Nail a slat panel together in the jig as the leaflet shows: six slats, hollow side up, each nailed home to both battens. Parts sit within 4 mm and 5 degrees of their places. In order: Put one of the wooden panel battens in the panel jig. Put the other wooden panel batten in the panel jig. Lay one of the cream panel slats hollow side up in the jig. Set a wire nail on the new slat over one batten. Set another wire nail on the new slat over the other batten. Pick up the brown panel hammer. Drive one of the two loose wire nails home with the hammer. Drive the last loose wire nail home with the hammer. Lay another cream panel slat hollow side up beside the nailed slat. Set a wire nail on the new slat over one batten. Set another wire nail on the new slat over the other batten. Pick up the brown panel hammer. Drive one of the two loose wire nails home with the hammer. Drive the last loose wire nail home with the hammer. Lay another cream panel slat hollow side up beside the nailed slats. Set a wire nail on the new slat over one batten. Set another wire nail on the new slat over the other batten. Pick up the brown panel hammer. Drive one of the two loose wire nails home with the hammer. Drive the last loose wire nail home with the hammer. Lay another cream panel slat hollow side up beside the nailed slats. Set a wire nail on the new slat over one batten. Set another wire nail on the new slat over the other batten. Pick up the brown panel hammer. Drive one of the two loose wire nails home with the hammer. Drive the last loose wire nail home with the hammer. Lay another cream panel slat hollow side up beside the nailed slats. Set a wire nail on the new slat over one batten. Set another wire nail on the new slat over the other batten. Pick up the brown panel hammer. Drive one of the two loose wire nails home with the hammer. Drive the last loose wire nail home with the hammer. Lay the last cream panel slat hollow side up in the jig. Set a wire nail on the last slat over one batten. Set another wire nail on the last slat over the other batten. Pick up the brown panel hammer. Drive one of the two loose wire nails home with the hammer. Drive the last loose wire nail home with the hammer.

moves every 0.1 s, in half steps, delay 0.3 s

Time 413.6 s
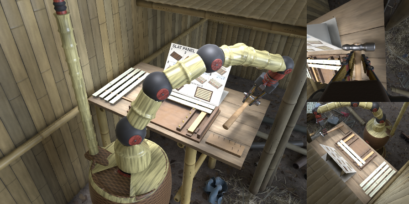C538 R627703514471591529569541440024e551611460

R438470488530514521500
R443474492532516518500
R446476498531516516500
R446478501531516516500
R445480502531516516500
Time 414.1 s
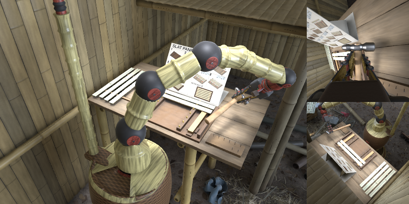C538 R610695509457574552551568447024e544604450

R443482501532516515500
R442480502532516515500
R444480504534516516500
R442480505534516516500
R444482504531516516500
